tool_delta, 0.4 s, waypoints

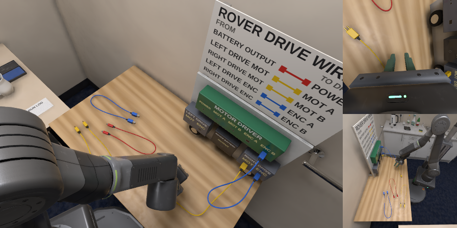R 56 744 206, 21 88 43, 73 -44 53, 26. Camera 843, 5 84 53, 100 -6 0

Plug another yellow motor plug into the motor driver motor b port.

R539438487548545475500
